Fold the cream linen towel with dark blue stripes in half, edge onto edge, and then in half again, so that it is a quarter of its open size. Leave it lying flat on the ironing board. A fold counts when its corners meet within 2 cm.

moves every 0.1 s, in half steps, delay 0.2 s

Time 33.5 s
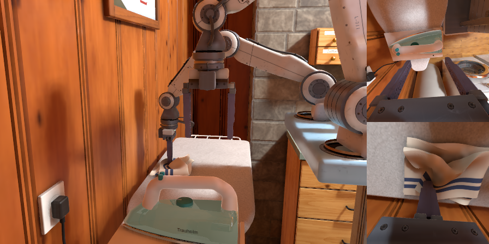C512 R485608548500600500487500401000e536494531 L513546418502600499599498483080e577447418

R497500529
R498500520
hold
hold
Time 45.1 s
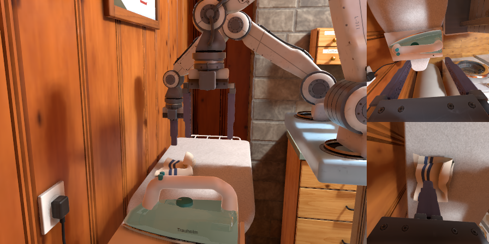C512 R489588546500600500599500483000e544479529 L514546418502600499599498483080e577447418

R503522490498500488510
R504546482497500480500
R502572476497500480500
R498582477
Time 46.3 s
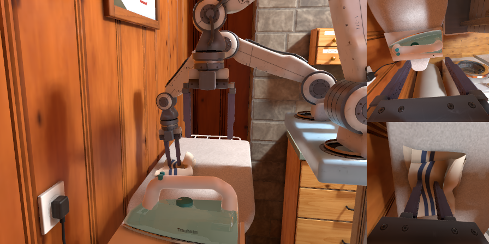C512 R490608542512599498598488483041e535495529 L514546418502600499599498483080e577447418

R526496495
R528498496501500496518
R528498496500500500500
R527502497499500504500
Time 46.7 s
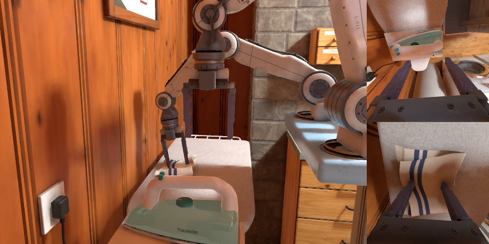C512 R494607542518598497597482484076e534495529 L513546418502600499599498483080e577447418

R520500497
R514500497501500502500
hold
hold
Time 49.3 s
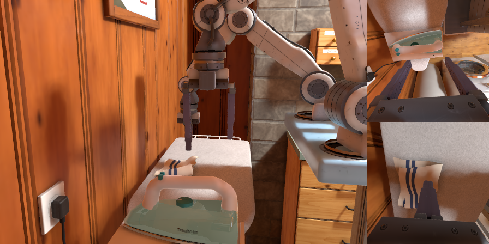C512 R506595547500600500599500483000e549474531 L514546418502600499599498483080e576447418

R524562496
R502546499
R484526502
R472510504
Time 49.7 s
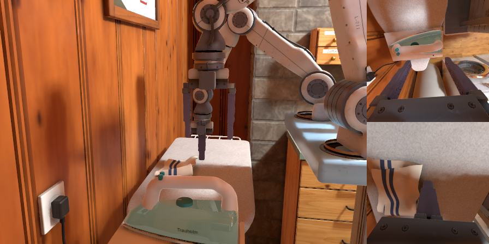C512 R516604546500600500599500483000e548475533 L513546418502600499599498483080e576447418

R468504505
R466500506
R473500503
R484500502
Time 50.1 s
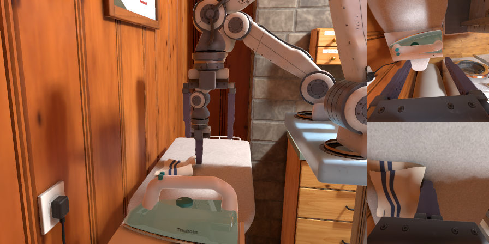C512 R513607546500600500599500483000e545479533 L513546418502600499599498483080e577447418

hold
hold
hold
R512494498
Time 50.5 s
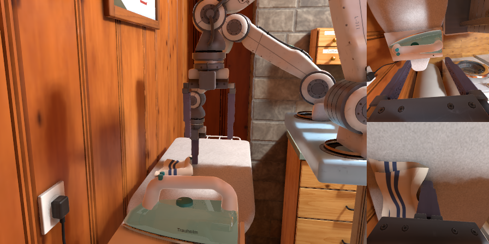C512 R510607547500600500599500483000e544480533 L514546418502600499599498483080e577447418

R527484497
R530456496
R518430498
R486418503
R451426507
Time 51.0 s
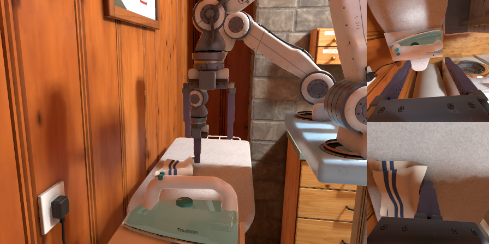C512 R513605546500600500599500483000e547477533 L513546418502600499599498483080e576447418

R415450511
R394476512
R391504509
R402520505
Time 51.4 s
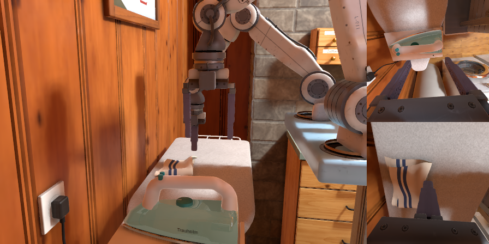C512 R507593547500600500599500483000e550472531 L514546418502600499599498483080e576447418

R435520502
hold
R487504500
hold
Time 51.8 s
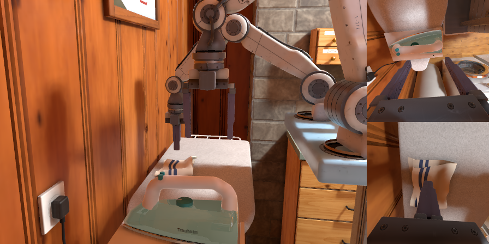C512 R491594548501600500599499483000e542482531 L513546418502600499599498483080e577447418

hold
hold
R488528508
R477554514
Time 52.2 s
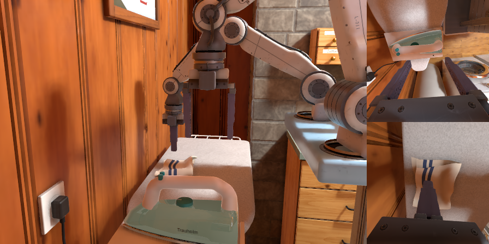C512 R489595548500600500599500483000e542483531 L514546418502600499599498483080e577447418

R474570518
R477564514
R486548507
R491534505
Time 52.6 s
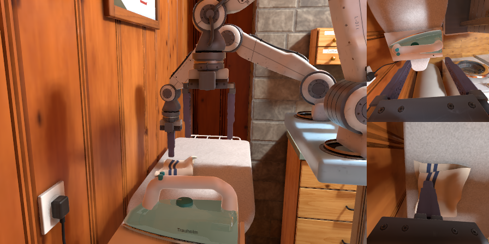C512 R486603550500600500599500483000e538489533 L513546418502600499599498483080e577447418

R494518508
R496508514
R497502520
R495500523
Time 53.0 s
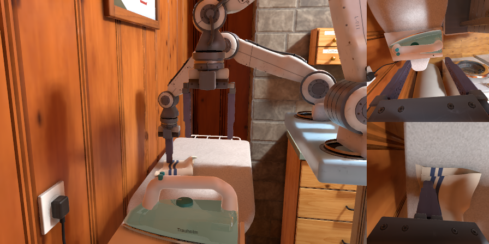C512 R484608552500600500599500483000e536495534 L514546418502600499599498483080e577447418

R495500523
R493500524
R493500522
R495500521
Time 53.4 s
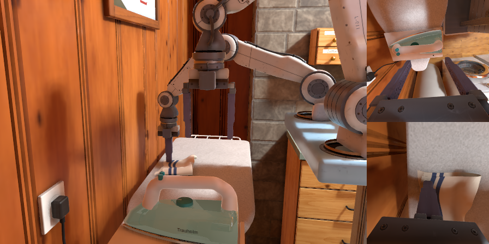C512 R484608555500600500599500483000e536497536 L513546418502600499599498483080e577447418

R496492514
R498482507
R501462491
R506446475
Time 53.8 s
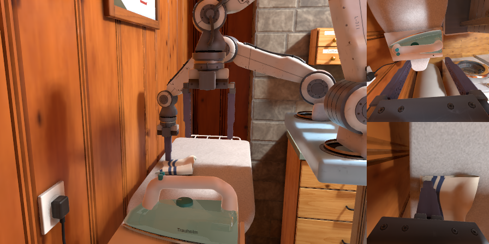C512 R483608558500600500599500483000e536498537 L513546418502600499599498483080e577447418

R516434454
R522436441
R519454451
R513476472
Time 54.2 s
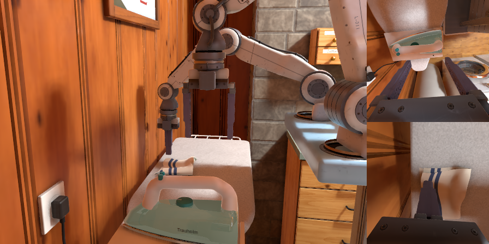C512 R484599554500600500599500483000e538492535 L513546418502600499599498483080e576447418

R505492490
hold
hold
hold
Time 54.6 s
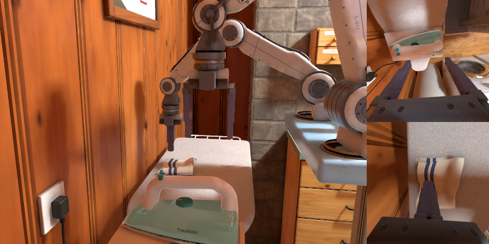C512 R486595549500600500599500483000e540485531 L513546418502600499599498483080e576447418

R504500511485500501540
R507500525470500504540
R512502545458500506540
R511506555454500508540
R512512559452500508540
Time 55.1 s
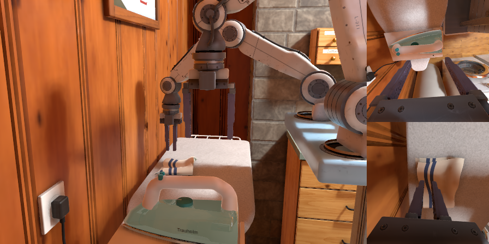C512 R487595550500600494599499483032e541486534 L513546418502600499599498483080e577447418

R514518559452500508500
R516526556452500508500
R514532552452500508500
R512536545454500508500
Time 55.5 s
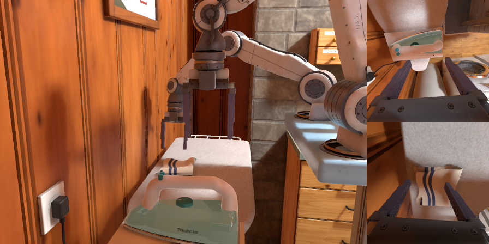C512 R489597560495594468599499483080e543495549 L514546418502600500599498483080e577447418

R511536536454500508500
R509530525458500508500
R506524517460502508500
R504516511468500507500
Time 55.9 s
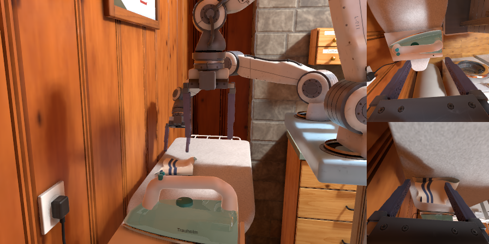C512 R491602567491582444599499484080e545514562 L514546418502600500599498483080e577447418

R504510505478500504500
hold
hold
hold
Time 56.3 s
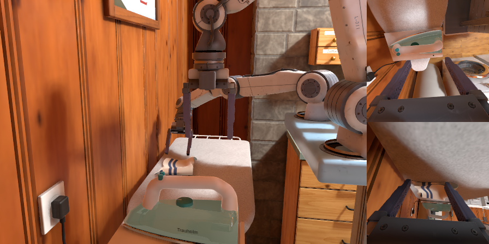C512 R492605570488570429599500484080e549537566 L513546419502600499599498483080e577447418

hold
R496488495508500499460
R494474489518500498460
R489458481527500497460
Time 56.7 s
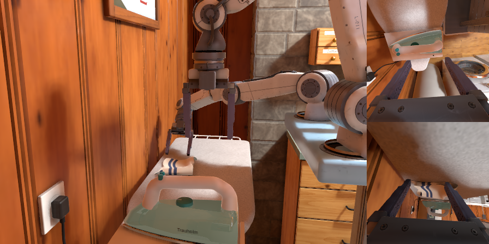C512 R492606570488568428599500484080e549541566 L513546418502600499599498483080e577447418

R484446461532500495460
R479436442536500494460
R473440418538500493500
R472454404540500494500
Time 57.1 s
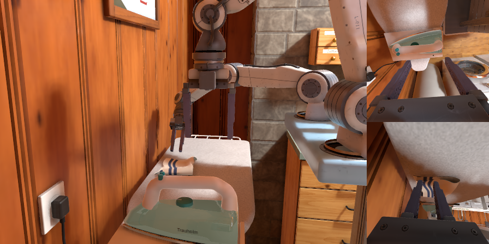C512 R490600567489576436599500483011e546519564 L513546418502600499599498483080e576447418

R472476396540498494500
R470490390540498494500
R470502390540500492500
R470512390540500492500
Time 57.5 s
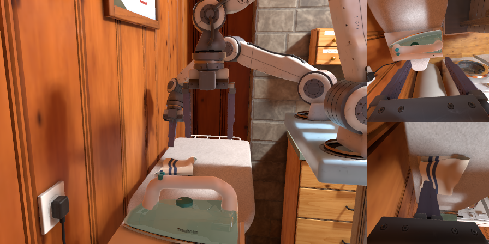C512 R485592553492589455599500483000e543496549 L513546418502600499599498483080e576447418

R471528394540500494500
R472544402540500494500
R478556419540500494500
R482562438538500495500
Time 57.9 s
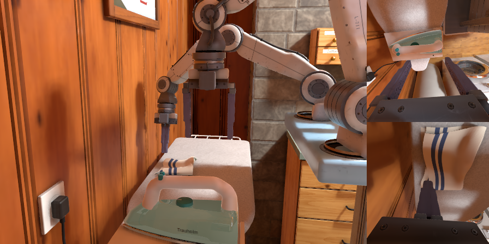C512 R480594535497597476599500484000e538489531 L514546418502600499599498483080e576447418

R489560462528500496500
R493556481
R498542494
R497526499
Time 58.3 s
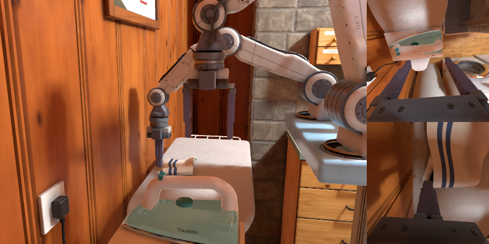C512 R477603523500600498599500484000e533493518 L513546418502600499599498483080e577447418

R494512502
R491506503
R487504505
R483502506
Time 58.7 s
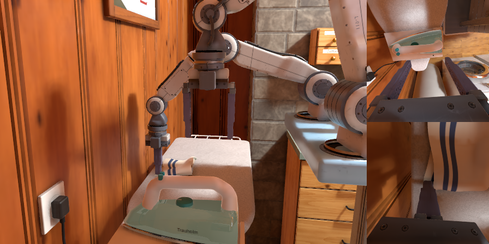C512 R476609522500600500599500484000e531497517 L514546418502600499599498483080e577447418

R480500505
R480500505
hold
R492500503
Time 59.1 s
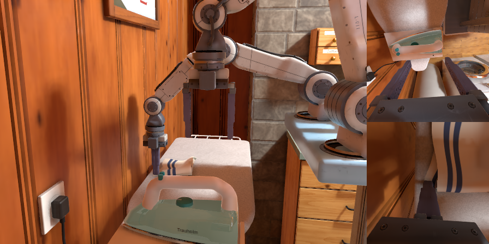C512 R473609523500600500599500484000e530500517 L514546418502600499599498483080e577447418

hold
hold
hold
R500484500
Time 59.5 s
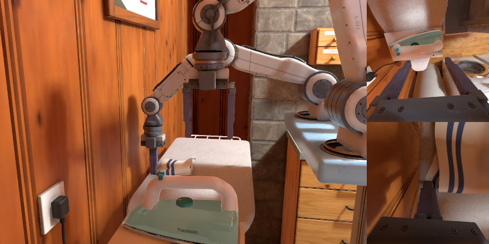C512 R472609524500600500599500484000e530501517 L513546418502600499599498483080e577447418

R503464503
R509436520
R517420543
R526430574
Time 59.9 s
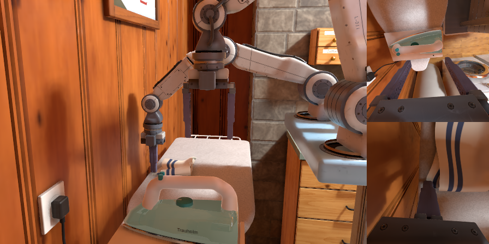C512 R472606524500600500599500484000e530500517 L513546418502600499599498483080e576447418

R534454596
R539478611
R542490619
R543498621
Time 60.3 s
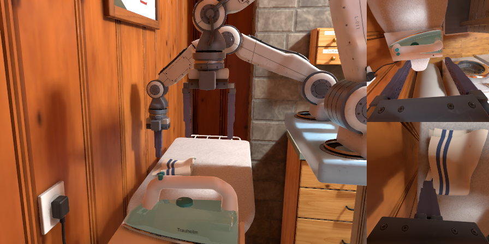C512 R476596536500600500599500484000e535491523 L513546418502600499599498483080e576447418

R542506619
R537522604
R531538582
R524548555
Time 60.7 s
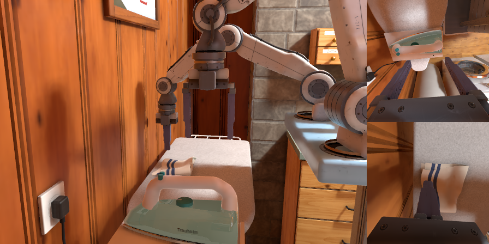C512 R483596556500600500599500484000e539489533 L514546418502600500599498483080e577447418

R516548534
R509534518
hold
hold
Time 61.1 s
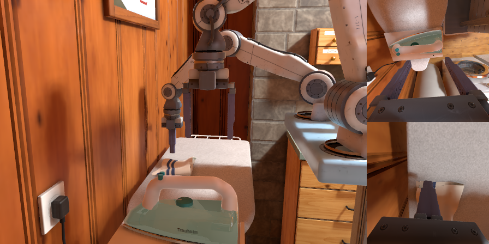C512 R487603565500600500599500484000e539493540 L514546418502600499599498483080e577447418

hold
hold
R502514499
R501526497
R501530496
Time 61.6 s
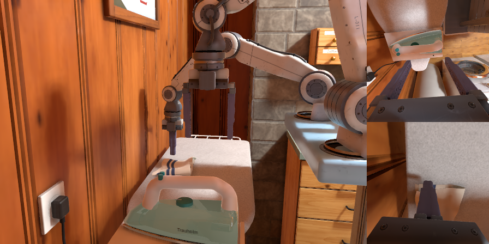C512 R487604565500600500599500484000e539495541 L513546418502600499599498483080e577447418

R499522496
R499512496
hold
hold
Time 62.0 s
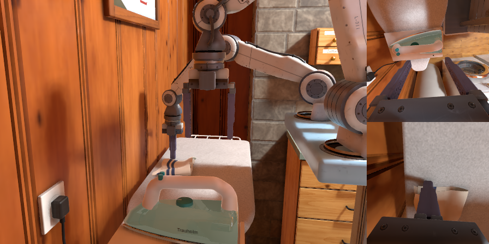C512 R487608565500600500599500484000e538497541 L513546418502600499599498483080e577447418

hold
R499500492
R498500484
R495500474
R496500472
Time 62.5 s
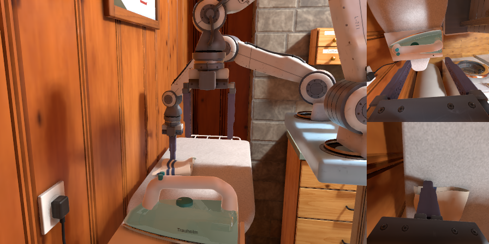C512 R487609565500600500599500484000e538497541 L513546418502600499599498483080e577447418

R496500470
R496500470
R496500470
R496500472
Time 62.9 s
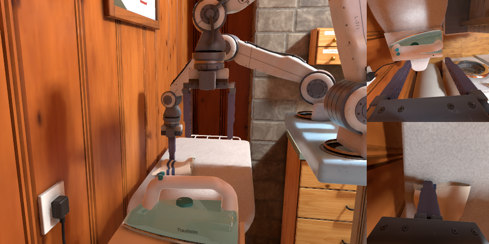C512 R487609560500600500599500484000e537497539 L513546418502600499599498483080e577447418

R497500480
hold
hold
R499500498
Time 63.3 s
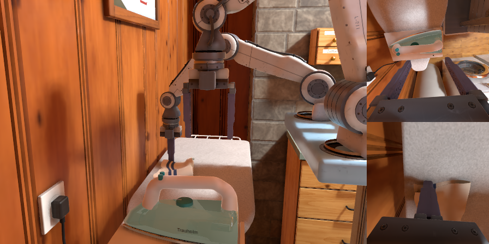C512 R486609556500600500599500484000e536496536 L513546418502600499599498483080e577447418

hold
hold
R500498511499492498500
R498494520499484496529
R493490524499478492500
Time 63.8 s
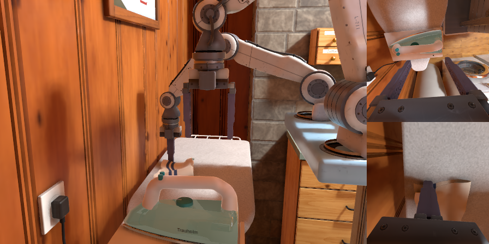C512 R486609555500600500599500484000e536496536 L514546418502600499599498483080e577447418

R488488519499478492500
R489490512500484494500
hold
hold
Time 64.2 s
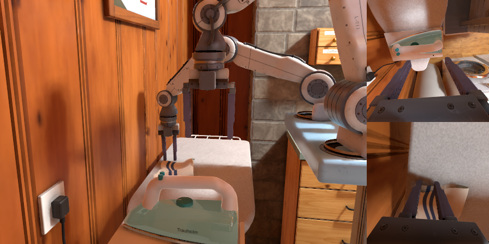C512 R485608558504600500600496495029e536498537 L513546418502600499599498483080e577447418

hold
hold
R497500497500486500500
R494500496500470500500
R493504492499460498500
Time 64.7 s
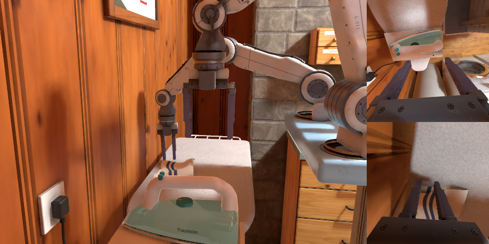C512 R484607559505600500600495498029e535499537 L514546418502600499599498483080e577447418

R493506492499458498500
R495512493500470500500
R497514497
R499512498
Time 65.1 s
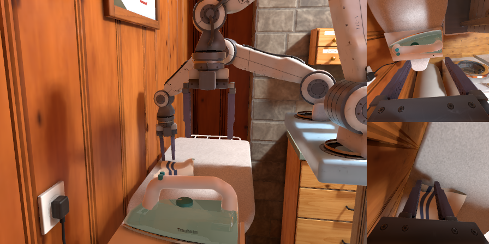C512 R483608558506600501598494519029e535500537 L513546418502600499599498483080e577447418

R499506498500500500500
R501504497500514500500
R501504496500528500500
R502504493500540500500
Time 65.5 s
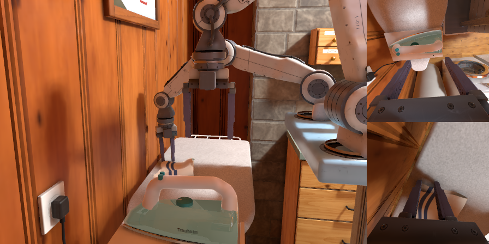C512 R483609558505600501597495522029e534501536 L514546418502600499599498483080e577447418

R499504492500544500500
R499504490500546500500
R499504490500546500500
R499504490500548500500
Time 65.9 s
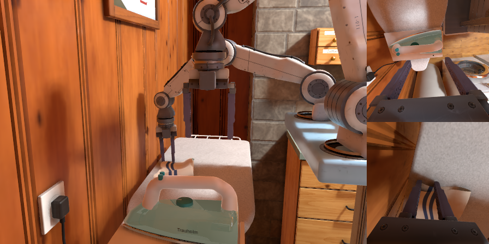C512 R483609557505600500600495502029e534501536 L514546418502600499599498483080e576447418

R499504490500548500500
R497504491500548500500
R497504491500546500500
R497504491500546500500
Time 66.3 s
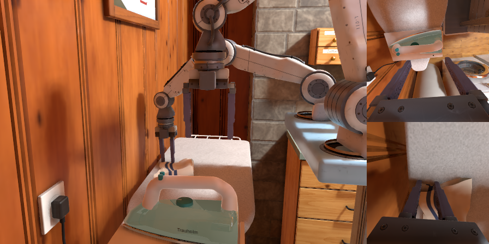C512 R483609555505600499597495476029e534501536 L514546418502600499599498483080e576447418

R497504491500544500500
R497504492500532500500
hold
hold
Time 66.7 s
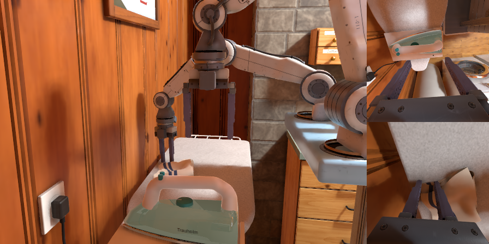C512 R482609554505600498588495453029e534501536 L514546418502600499599498483080e577447418

R499504498497504499500
hold
hold
hold
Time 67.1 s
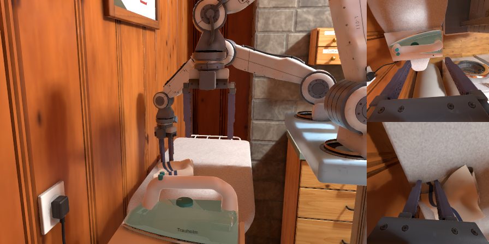C512 R482609554505600497586495448029e534501536 L514546418502600499599498483080e577447418

R499504496500514500500
R498504494500528500500
R495504493500538500500
R495504493500542500500
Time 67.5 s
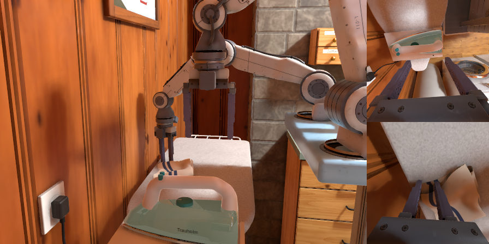C512 R482609554505600497584494445029e534501536 L514546418502600499599498483080e577447418

R495504493500544500500
R495504493500542500500
R496504495500532500500
hold
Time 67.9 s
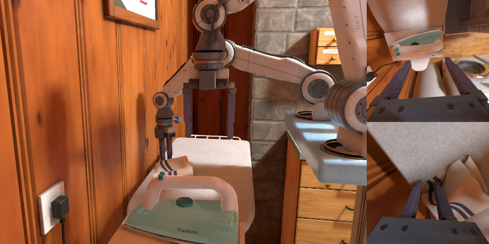C512 R481609553504600496569495428029e534501536 L514546418502600499599498483080e577447418

hold
hold
hold
hold
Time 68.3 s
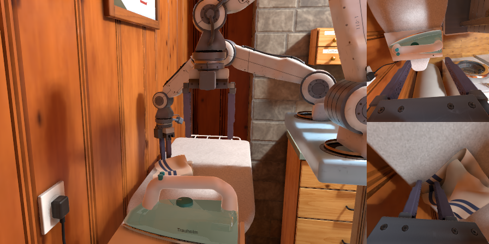C512 R481609553504600496561495421029e534501535 L514546418502600499599498483080e577447418

R501504502500486500500
R503504503501470502500
R506504504501456502500
R506504506500452500500
R506504506500452500500
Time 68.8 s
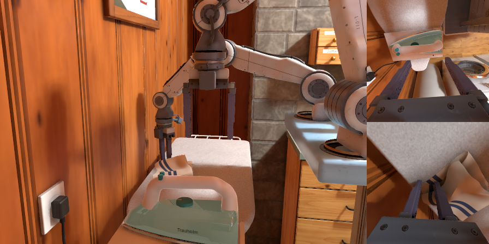C512 R481609553503600497568495427029e534501535 L514546418502600499599498483080e577447418

R507504508499452498500
R507504508500452500500
R507504508499450498500
R507504508500450500500
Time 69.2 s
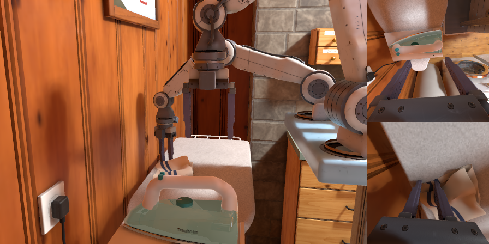C512 R482609554504600498586495448029e534501535 L514546418502600499599498483080e577447418

R505504509499454498500
R505504507499466498500
hold
hold
